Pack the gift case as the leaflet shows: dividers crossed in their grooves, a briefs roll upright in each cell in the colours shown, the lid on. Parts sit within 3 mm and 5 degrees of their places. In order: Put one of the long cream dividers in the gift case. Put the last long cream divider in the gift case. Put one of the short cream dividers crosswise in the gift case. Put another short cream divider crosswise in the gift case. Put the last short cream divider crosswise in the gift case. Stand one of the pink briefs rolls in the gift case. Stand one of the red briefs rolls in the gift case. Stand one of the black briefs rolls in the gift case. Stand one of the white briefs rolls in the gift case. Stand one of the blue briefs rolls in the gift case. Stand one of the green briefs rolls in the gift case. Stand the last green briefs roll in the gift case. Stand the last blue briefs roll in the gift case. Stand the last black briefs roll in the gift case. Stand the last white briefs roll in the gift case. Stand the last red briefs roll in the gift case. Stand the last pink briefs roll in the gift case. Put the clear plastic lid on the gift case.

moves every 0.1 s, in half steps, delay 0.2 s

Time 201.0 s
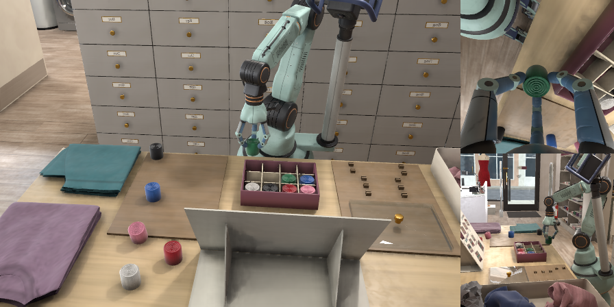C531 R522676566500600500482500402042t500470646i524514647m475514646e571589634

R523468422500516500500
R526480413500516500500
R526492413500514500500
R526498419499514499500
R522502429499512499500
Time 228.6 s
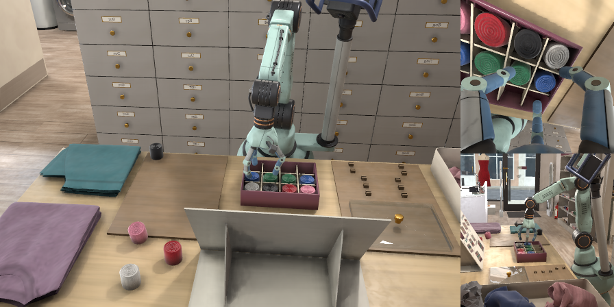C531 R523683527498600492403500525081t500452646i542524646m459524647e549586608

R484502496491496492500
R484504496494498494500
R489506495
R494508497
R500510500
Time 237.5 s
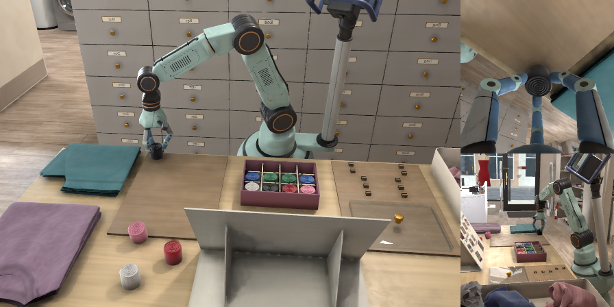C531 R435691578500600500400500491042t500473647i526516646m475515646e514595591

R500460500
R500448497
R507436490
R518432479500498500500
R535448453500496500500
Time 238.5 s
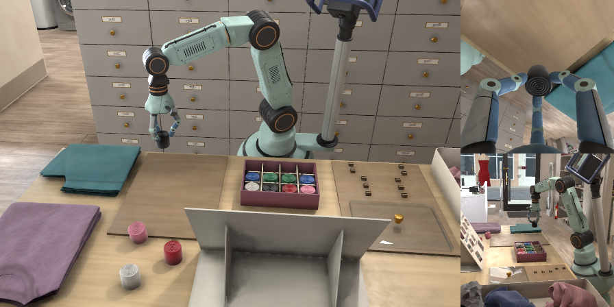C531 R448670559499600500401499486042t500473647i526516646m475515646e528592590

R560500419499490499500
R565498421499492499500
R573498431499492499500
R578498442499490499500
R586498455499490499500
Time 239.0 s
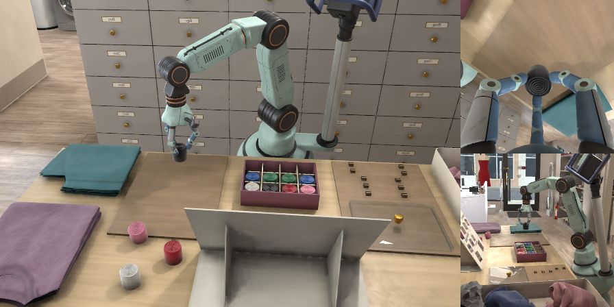C531 R465670538500600500402500478042t500473647i526515646m475515646e534591589

R590498465499490499500
R594500477499490499500
R596500487499492499500
R599498496499492499500
R600496503501492499500
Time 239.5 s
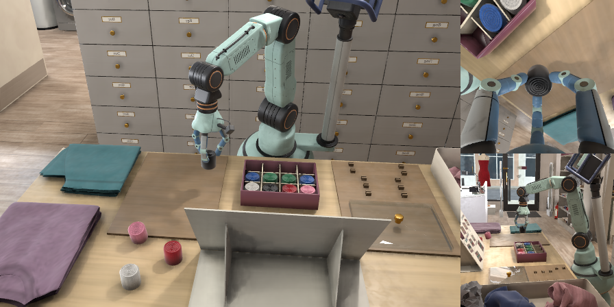C531 R493670529499600500405499469041t500473647i526515646m475515646e544588595

R599496510501492499500
R595498517500492497500
R597500524500492497500
R597500527500494497500
R591502527500496497500
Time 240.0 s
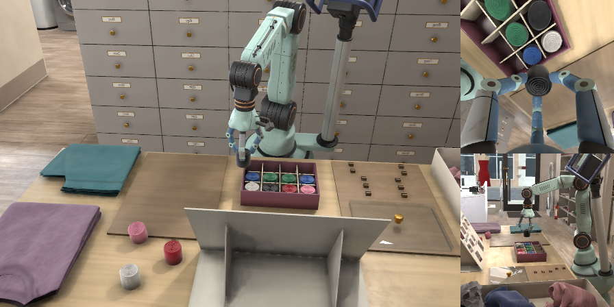C531 R520669533499600500408499461041t500473647i526515646m475514646e551585610

R588504527
R581506523
R572508520
R562514516
R550516512
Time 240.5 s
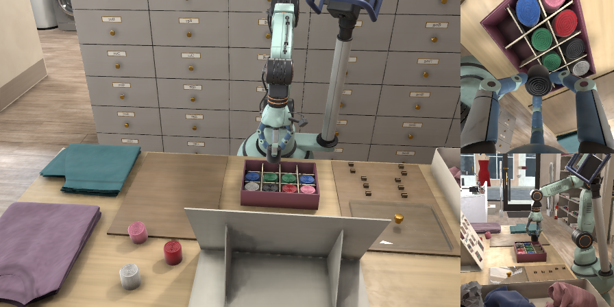C531 R542671540499600500408499460041t500473647i526515646m475514646e547585623

R537522511
R526524508
R513524504
R503522500
R499524499
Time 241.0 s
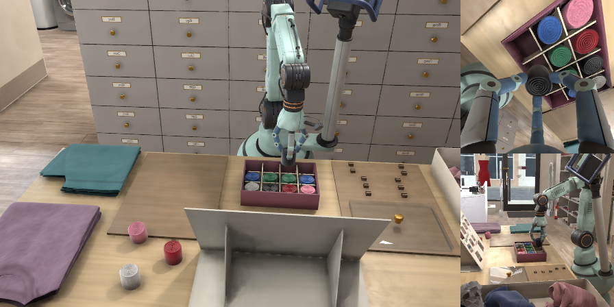C531 R550677542500600500408500460041t500473647i526515646m475514646e543585624

R499526499
R500524500
R500522500
R500522500
R500520500
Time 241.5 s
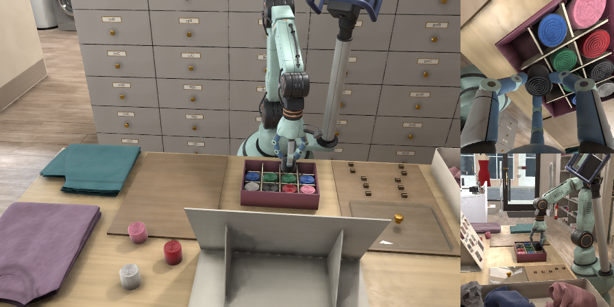C531 R549683542500600500408500460041t500473647i526515646m475514646e544585621

R500516500
R500512500
R500508500
R500504500
R500502500m511495496
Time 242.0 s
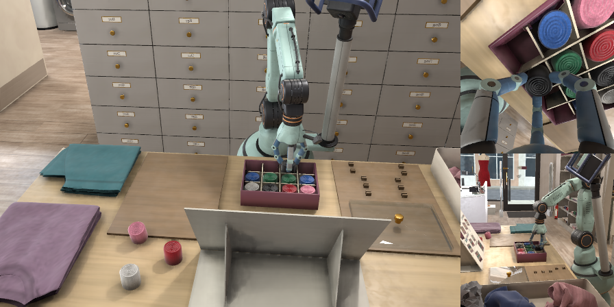C531 R549687542500600500408500460041t500473647i526515646m475514646e544585619

hold
hold
R499500501
hold
R499500501
Rt500506498i492495497m508496497
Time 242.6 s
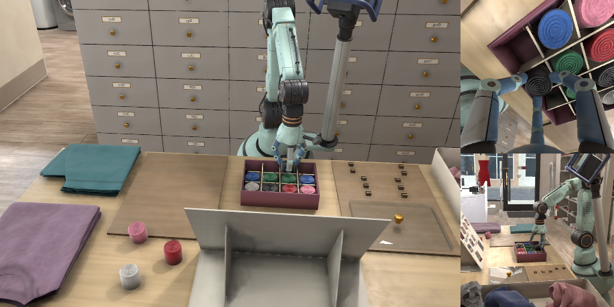C531 R549688542500600500408500460041t500474647i526515646m475515646e544585619

Rt500502499i497498499m503499499
R500498500t500499500i501501500m499501500
Rt500497500i503502500m497502500
Rt500495500i504502500m496502500
Rt500492500i505503500m495503500
Rt500494500i502501500m497501500
Rt500497500i500499500
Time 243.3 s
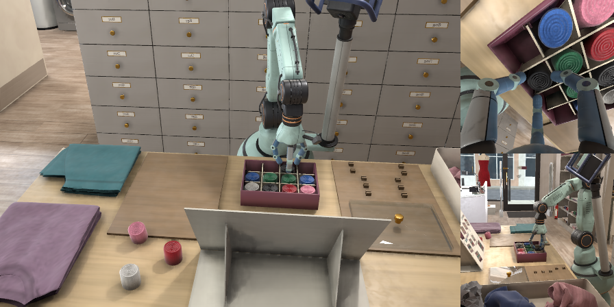C531 R549687542500600500408500460054t500466647i531518646m470518646e544585619

Ri499499500
R500494500i499499500
R500488500t500494500i505503500m494503500
R500484500t500493500
R501482499i505503500m495503500
R501488499
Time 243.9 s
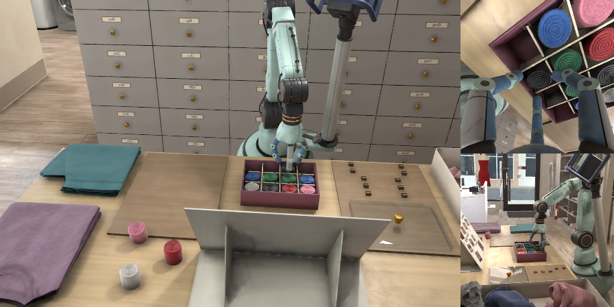C531 R549686542500600500408500460060t500462647i533519647m467519646e544585620

R500496500
hold
hold
R501498499500496500500
R504496496499494499500t500498500i502501500m498501500
R506496494497488497500
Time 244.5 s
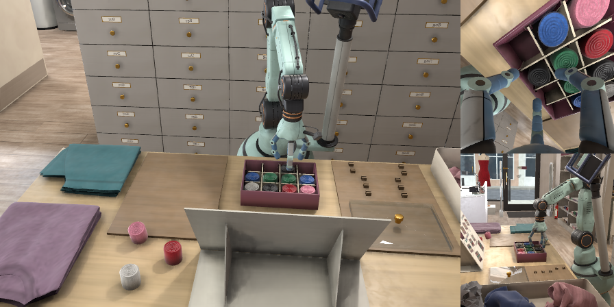C531 R549683542500600500409500459068t500458647i536521646m464521646e544585621

R506498494497482494500t500496500i503502500m496502500
R504500493496476493500
R504500493496474493500t500496500i503502500m496502500
R506502494497472492500i503502500
R504502493497472492500t500498500i503502500m498502500
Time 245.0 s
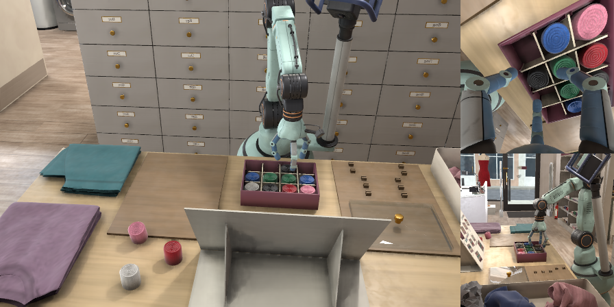C531 R551683540506600497418503443076t500454647i539522646m460523646e544585621

R504502493497476492500
R506502494497478492500t500499500m499501500
R504502496497480494500
R501504496499484496500
R500506497500490497500
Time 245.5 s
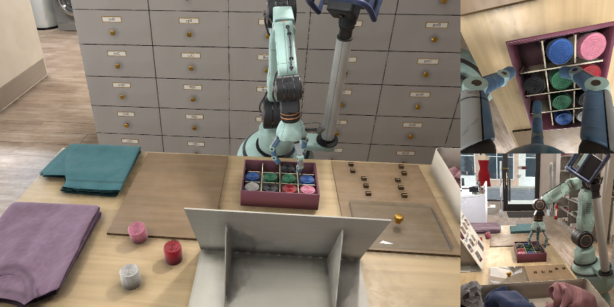C531 R552683538513599497432507427081t500452647i542524646m458524646e546585619

R501506499500494497500
R501508499
R500512500
R499512501
R499508501
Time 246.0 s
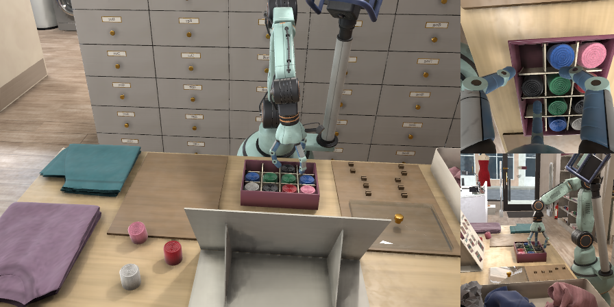C531 R553685538516599498437508422081t500452647i542524646m458524646e546585617

R500504500
R501502499
hold
R503500500
R504500501
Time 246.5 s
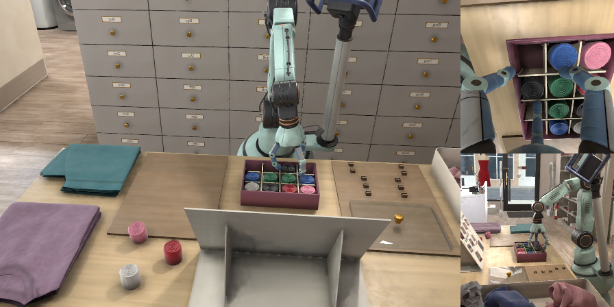C531 R553687538516599498437508422081t500452647i542524646m458524646e546585616

hold
R503500500
R503500500
hold
R501500501m501499500
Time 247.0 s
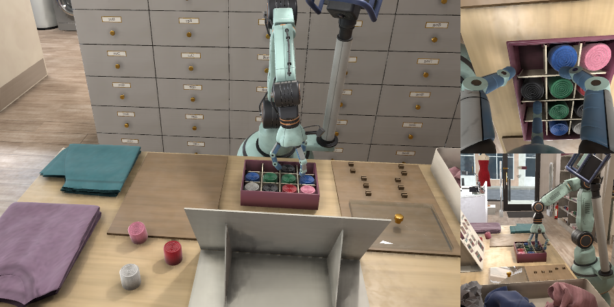C531 R553687538515599498437508422082t500452647i542524646m457525646e546585617

R503500503
hold
R503500500m502498500
Rm503497500
hold
hold
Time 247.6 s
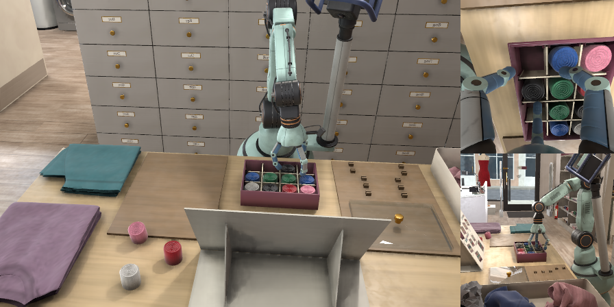C531 R554687538515599498437508422083t500452647i542524646m456526646e546585617

R499500499m504496500
R497500500m505496500
R497498500
hold
Rm504497500
R503500500
Rm499501500
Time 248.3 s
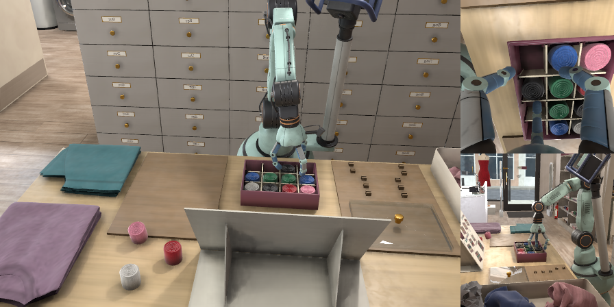C531 R553687538516599498437508422080t500452647i542524646m460523647e546585617

R503500500
Rm497502500
R501500501
R501500501m499501500
hold
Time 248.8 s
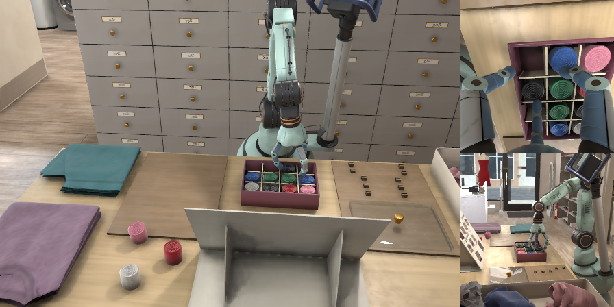C531 R554687538515599498437508422081t500452647i542524646m458524647e546585617

hold
R501496499
R501490499
R500478500
R499470499
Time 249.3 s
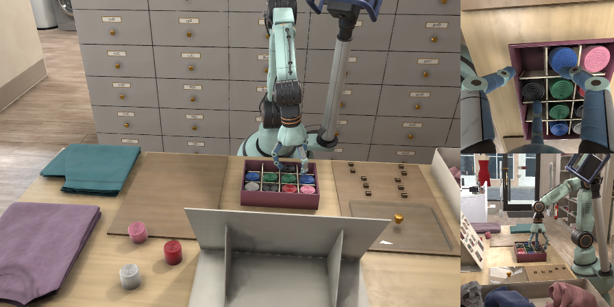C531 R554685538515599498437508422081t500452647i542524646m458524647e545585618

R497470497500502503500
R496472490501506504500t500505500i496498500m504498500
R487468479502510507500t500504500i495497500m505497500
R478466468502516510500t500504500i496498500m504498500
R474472461504518513500
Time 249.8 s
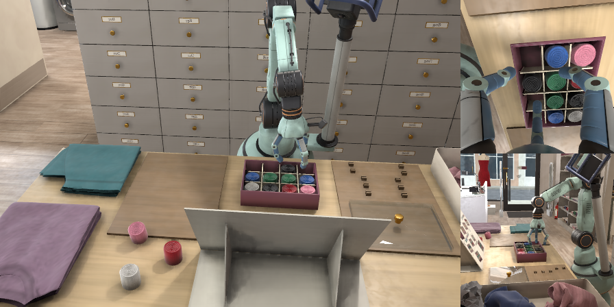C531 R553677536512599497434506425075t500455647i539523646m461523647e545585619

R473480459504518513500t500506499i494496499m506496499
R474486461503516511500t500502500i497498500m503498500
R478490465502512510500t500506499i493496499m507496499
R483494472502508507500t500499500i502501500m498501500
R487496482501506504500
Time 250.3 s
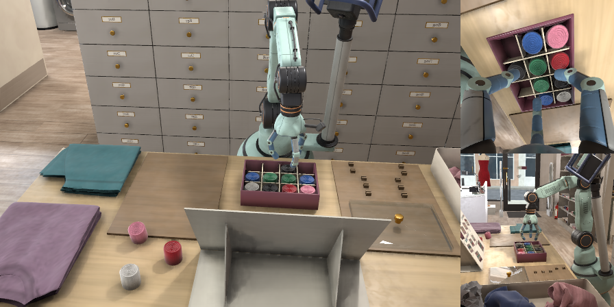C531 R545672525502600500423501436063t500459646i534520646m466519646e545586609

R491498492i504502501
hold
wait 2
B500499500
B502496500
B504491500
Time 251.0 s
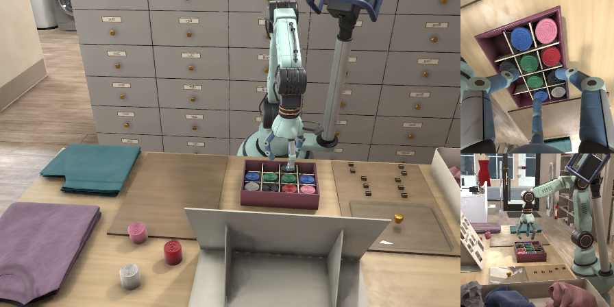C531 R543671523500600500421500438068t500458646i537521647m464521646e545586607

B505486500
B507482500
R500500500 B509478500
B510474500
B511471500
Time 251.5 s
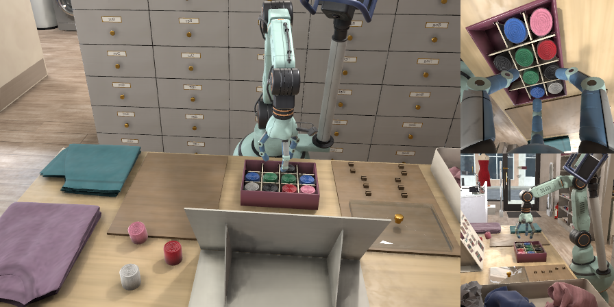C531 R537671521500600500421500438068t500458646i537521647m464521646e537586604

R499500501 B512469500
B513466499
B514465499
B515463500
B515463500
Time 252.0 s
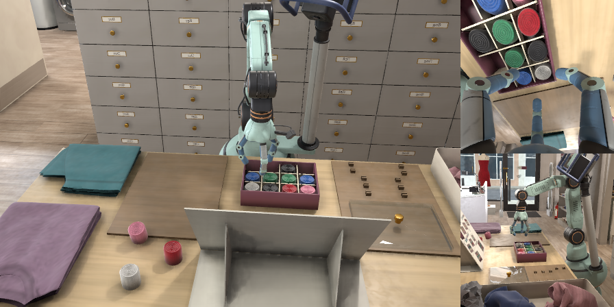C531 R517671516500600500421500438068t500458646i537521647m464521646e518586600

B515463500
B514464500
B513465500
B513467500
B512470500
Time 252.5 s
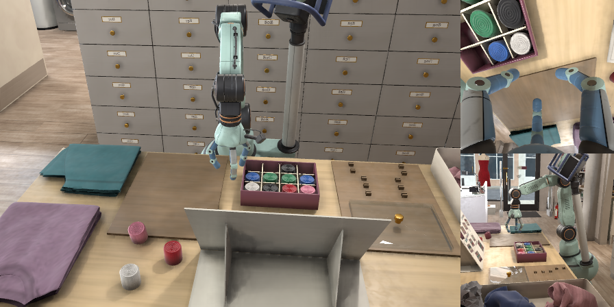C531 R496671510500600500421500438068t500458646i537521647m464521646e497586594

B511473500
B509476500
B508479500
B507483499
B505488499
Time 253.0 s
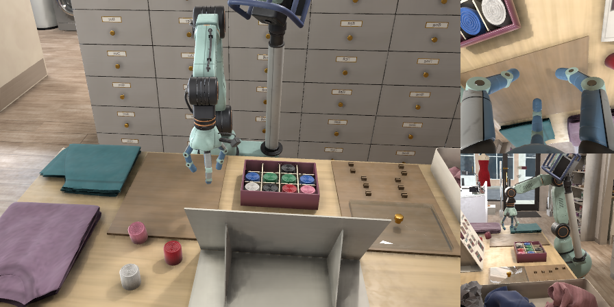C531 R480671507500600500421500438068t500458646i537521647m464521646e482586590

B503493500
hold
hold
hold
hold
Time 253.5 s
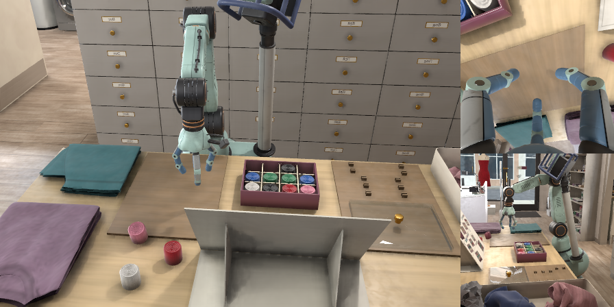C531 R477671506500600500421500439068t500458646i537521647m464521646e479586589

hold
R494502492
R490502482500502500500
R484504473500504500500
R480506466500506500500
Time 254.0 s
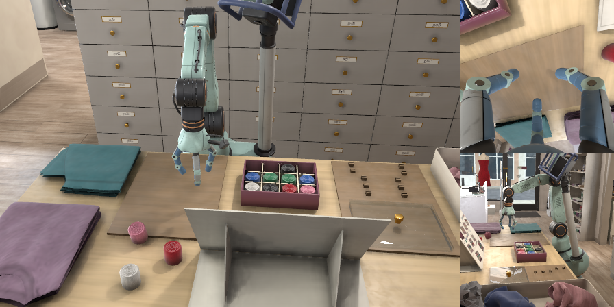C531 R475672503500600500421500439068t500458646i537521647m464521646e479586587

R475506457500508500500
R471504447497510500500
R464504440497512500500
R461506434497514500500
R459510430497516500500
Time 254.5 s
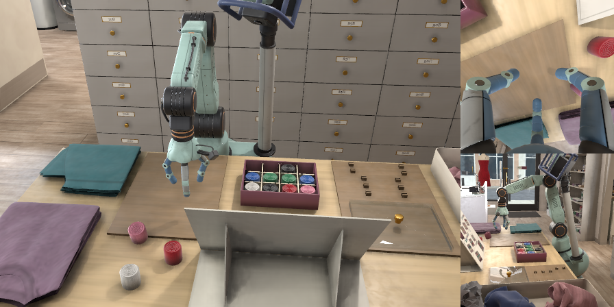C531 R467673489500600500415500447068t500458646i537521647m464521646e478589575

R458512426499518501500
R456512424497518503500
R458512423496518501500
R458512423497518500500
R458512423497516500500
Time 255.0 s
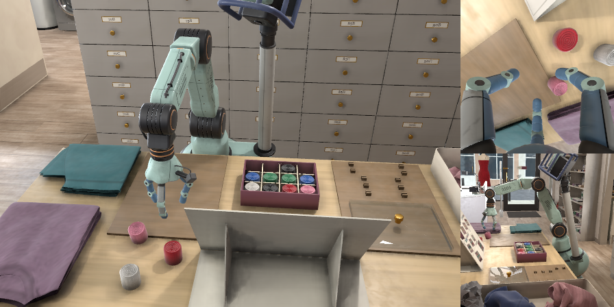C531 R457676470500600498408499461068t500458646i537521647m464521646e474597555

R458512426496514501500
R461510428496512501500
R464512431499508501500
R467514437
R471516441
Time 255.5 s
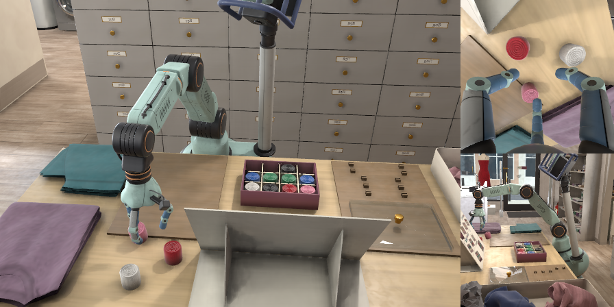C531 R445679448499600498404499472068t500458646i537521647m464521646e467612536

R477518449
R485524458
R490530465
R494534472
R495534479
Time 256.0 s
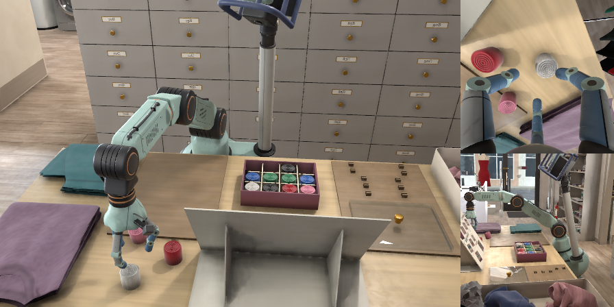C531 R440684437499600497404499472068t500458646i537521647m464521646e462630523

R498528487
R498524493
R499518496
R497514497
R499508499
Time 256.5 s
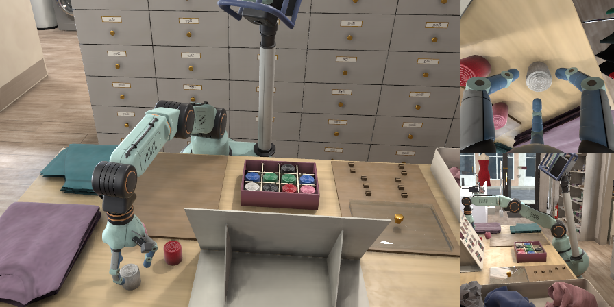C531 R439692434499600497404498472068t500458646i537521647m464521646e461636519

hold
hold
R503502500
hold
R501502499
R501502499
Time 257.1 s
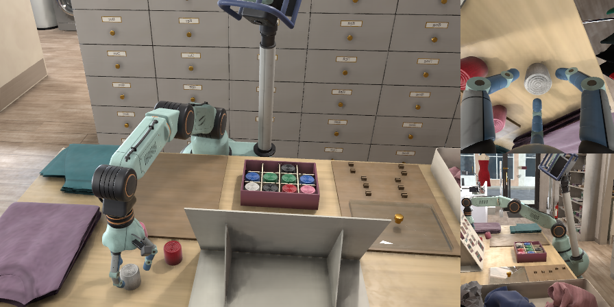C531 R439693434499600497404498472068t500458646i537521647m464521646e461636519

R501502499
hold
hold
Rt500504501i495498500m504498501
hold
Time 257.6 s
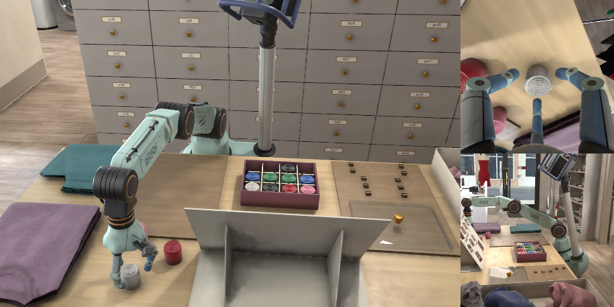C531 R439694433499600497404498472068t500458646i537521647m464521646e461636519

Rt500504500i495498500m504498500
Rt500505500i495497500m505497500
Rt500506500i495497500m505497500
Ri496497500
Rt500505500i495497500m505497500
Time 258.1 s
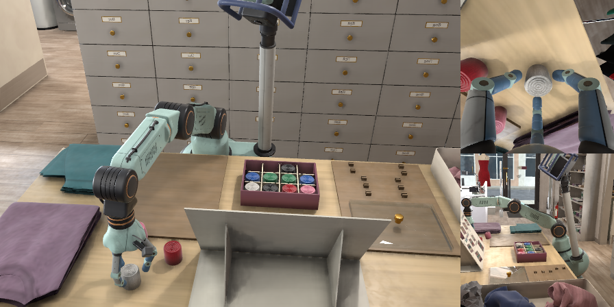C531 R439694433499600497404498472054t500465647i530518647m470517647e461636519

Rt500506500i495497500m505497500
Ri495497500m505497500
Rt500501500i500499500m505497500
Rt500504498i495497498m504497498
Rt500507497i491494496m508495496
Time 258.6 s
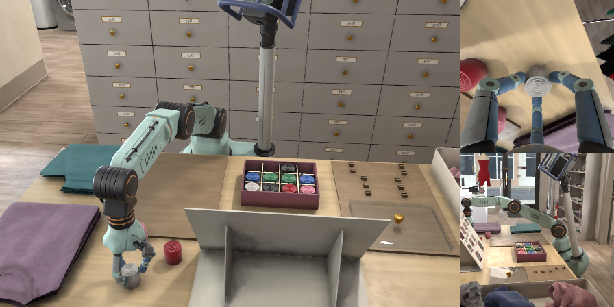C531 R439693433499600497404498472044t500470647i527515647m475515647e461636519

Rt500510496i488493495m510494495
Rt500510497i488493496m511494496
Ri488493496
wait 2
R501488501
R500474503
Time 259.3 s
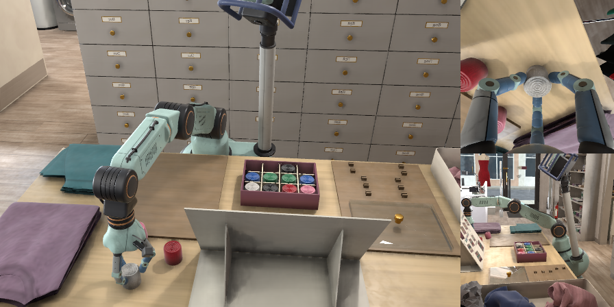C531 R439694433499600497404498472042t500471646i525515647m476514646e461636519

R500460508
R502450516
R507438527500496500500
R512432539500490500500
R519442561500480500500
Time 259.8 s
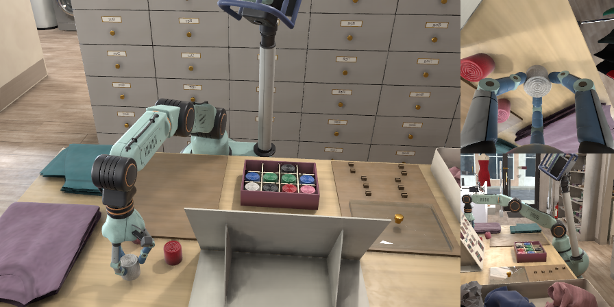C531 R440682437499600497404498471042t500471646i525515647m476514646e462630522

R529458579500470500500
R537472586500466500500
R537482583501464499500
R535490579501464499500
R535494576503464500500
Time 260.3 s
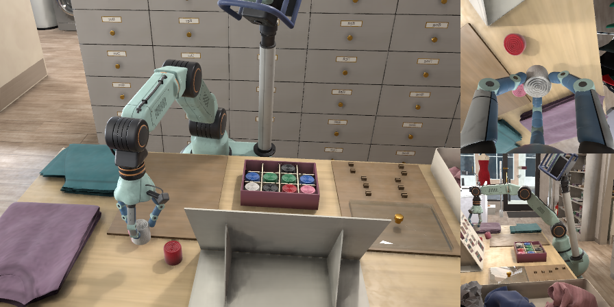C531 R448672457500600496416498446042t500471646i525515647m476514646e469605544

R538496573503464500500
R539498566501464499500
R543498559501464499500
R547498557501462501500
R549498553501462501500
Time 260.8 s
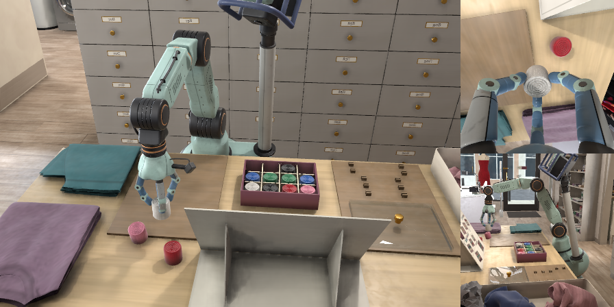C531 R459671476501600496439498421042t500472646i525515647m476514646e475593562

R549498550501464499500
R550498546501464499500
R553498543501464499500
R553496540501464499500
R554496539501464499500
